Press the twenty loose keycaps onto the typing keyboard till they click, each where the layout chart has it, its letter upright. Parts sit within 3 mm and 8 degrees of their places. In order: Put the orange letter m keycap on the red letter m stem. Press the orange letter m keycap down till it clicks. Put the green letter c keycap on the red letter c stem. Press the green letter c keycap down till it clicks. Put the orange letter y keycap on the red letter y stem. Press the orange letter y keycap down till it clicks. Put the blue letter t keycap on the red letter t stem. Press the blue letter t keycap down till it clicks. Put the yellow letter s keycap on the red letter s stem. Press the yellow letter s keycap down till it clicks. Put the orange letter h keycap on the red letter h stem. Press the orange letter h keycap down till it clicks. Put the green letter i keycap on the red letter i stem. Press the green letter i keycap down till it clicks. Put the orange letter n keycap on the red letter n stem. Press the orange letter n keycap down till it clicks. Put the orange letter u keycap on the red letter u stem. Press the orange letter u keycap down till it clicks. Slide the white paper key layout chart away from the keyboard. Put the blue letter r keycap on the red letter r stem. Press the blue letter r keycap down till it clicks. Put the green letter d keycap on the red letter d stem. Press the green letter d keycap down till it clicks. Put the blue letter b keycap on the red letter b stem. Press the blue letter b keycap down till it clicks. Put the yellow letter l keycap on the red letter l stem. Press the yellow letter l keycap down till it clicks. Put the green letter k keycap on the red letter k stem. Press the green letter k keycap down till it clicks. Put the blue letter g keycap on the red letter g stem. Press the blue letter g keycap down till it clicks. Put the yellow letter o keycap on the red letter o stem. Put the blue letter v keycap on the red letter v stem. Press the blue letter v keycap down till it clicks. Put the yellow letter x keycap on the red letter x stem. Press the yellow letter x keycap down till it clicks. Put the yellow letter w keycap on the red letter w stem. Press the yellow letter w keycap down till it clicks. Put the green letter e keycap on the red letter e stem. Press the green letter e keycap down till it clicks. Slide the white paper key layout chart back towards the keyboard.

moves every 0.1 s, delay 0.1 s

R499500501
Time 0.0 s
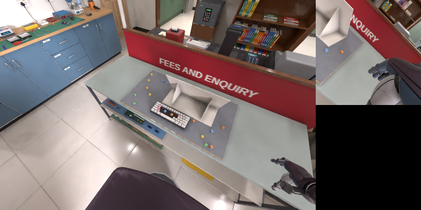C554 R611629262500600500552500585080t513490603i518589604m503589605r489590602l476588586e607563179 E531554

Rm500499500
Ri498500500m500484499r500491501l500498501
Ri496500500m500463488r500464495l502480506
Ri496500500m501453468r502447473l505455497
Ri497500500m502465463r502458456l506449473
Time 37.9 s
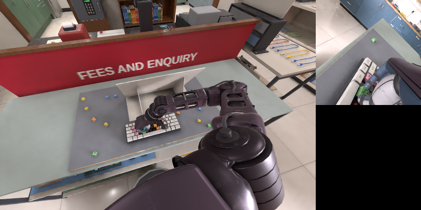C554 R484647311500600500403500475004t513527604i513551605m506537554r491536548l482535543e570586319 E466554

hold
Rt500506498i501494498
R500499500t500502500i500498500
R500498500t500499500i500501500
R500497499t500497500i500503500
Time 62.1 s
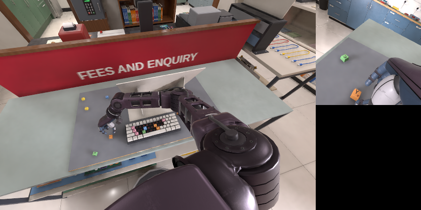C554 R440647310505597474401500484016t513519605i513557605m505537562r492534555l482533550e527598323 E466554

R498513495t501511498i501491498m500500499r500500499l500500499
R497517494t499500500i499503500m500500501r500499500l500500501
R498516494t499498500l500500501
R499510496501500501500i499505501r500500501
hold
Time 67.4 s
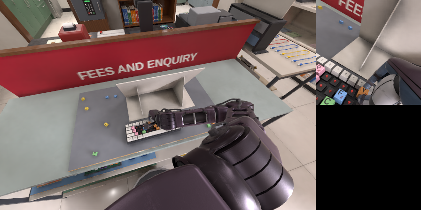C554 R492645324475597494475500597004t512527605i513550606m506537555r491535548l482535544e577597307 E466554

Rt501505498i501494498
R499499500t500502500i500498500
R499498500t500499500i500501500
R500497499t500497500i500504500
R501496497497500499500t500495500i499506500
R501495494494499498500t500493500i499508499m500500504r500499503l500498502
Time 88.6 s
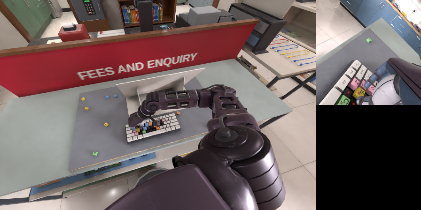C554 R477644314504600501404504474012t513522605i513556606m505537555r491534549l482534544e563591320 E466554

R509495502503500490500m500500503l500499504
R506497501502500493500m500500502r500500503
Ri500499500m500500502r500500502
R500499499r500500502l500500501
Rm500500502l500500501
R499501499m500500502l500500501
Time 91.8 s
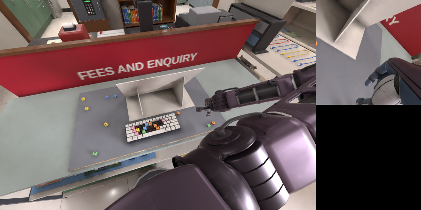C554 R572636331517598487523509597014t513520605i513558605m505537563r491534555l482533550e601541294 E466554

R524524489505527492500
R516524491503520493500
R509520493502511495500
R503512496
R500504499500501499500
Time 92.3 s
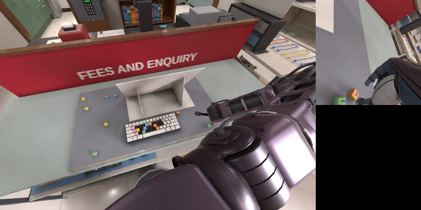C554 R580647327522597487551500586014t513520605i513558605m505537563r491534555l482533550e599551299 E466554

R499500499
hold
R499501500
R501508500
R503515500
R503516500
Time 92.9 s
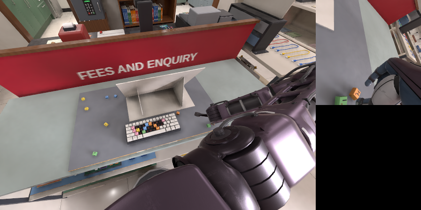C554 R581649327523596487551500586014t513520605i513558605m505537563r491534555l482533550e598554300 E466554

R502514500
R501507500
R500502500
hold
hold
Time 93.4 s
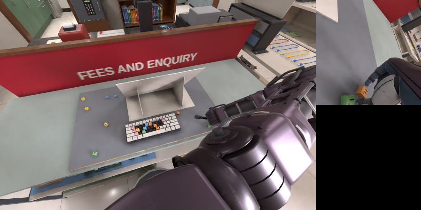C554 R582654327523596486551500586014t513520605i513558605m505537563r491534555l482533550e598556301 E466554

hold
hold
R498499500
R498499501
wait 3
Rt500506500i500496500
hold
Ri500495500
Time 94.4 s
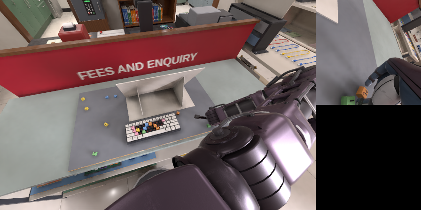C554 R582654327523596487551500586011t513523605i513557605m505537563r491534555l482533550e598556301 E466554

Rt500505500i500495500
Rt500505500i500495500
Rt500505500
R498496500500499501500t500504499i500496499m500500499
R495488501500498501500t500507497i501492497m500500497r500500498l500500498
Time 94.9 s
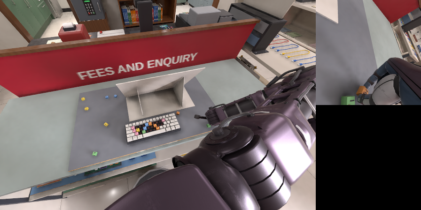C554 R582654327523596486551500586004t513528605i513553606m505537563r491534555l482533550e598556301 E466554

R489480501500492500500
R481475500500482499500t501510497i502490497m500500497r500500498
R475477499500475500500i501491498m500500497r500500498l500500498
R474483497500470500500r500500498
R474489496500468500500m500500497r500500498l501501498
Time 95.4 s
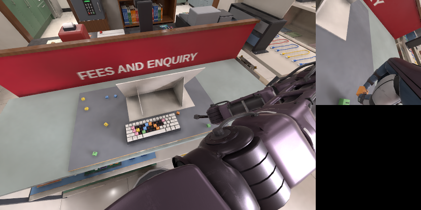C554 R573643328525597494524500597003t513528605i513552606m506537558r492534552l482533547e600548298 E466554

R473492496500467500500
R473494495500467501500m500500497r500500498l500501498
R472496495500468501500
R472498495500468500500
R471498495500468500500r500501499
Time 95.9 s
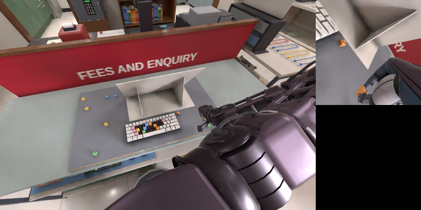C554 R559639326524596510464500593003t513528605i513552606m506537554r492534550l482534544e600544297 E466554

R469498495500468501500
R467499494499468501500
R465500494499468500500
R464500495500468500500
R464499495500470501500
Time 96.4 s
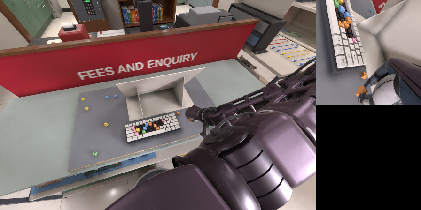C554 R541639324515596522417500556003t513528605i513552606m506537554r492535549l482534544e599546299 E466554

R465499495500473501500
R468500496500477500500
R472500497499481500500
R475500497499484500500
R477499497500487501500
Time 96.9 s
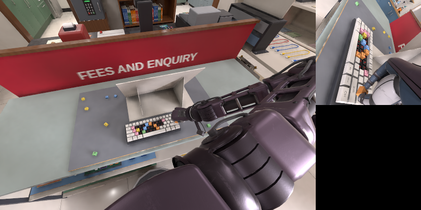C554 R525639322504597525401500514003t513528605i513552606m506537554r492535549l482534544e596553304 E466554

R479499497501489501500
R479500497501489500500
R476500497500489499500
R471500497500488500500
R464501495500487500500
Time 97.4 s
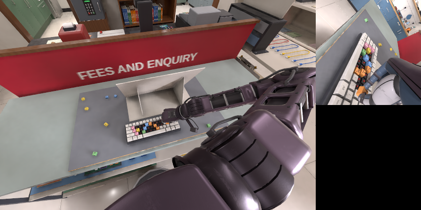C554 R512639320498597526400500493003t513528605i513552606m506537554r492535549l482534544e593566306 E466554

R458503494500486500500
R462506496500489500500e476536512
R474509499500493500500e481523509
R486508500
hold
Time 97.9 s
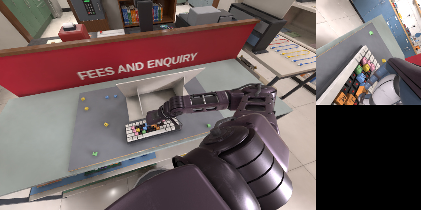C554 R495642319493597525403500474003t513529605i513552606m506537554r492535549l482534544e583583311 E466554

R499500499
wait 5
R500500499
hold
hold
hold
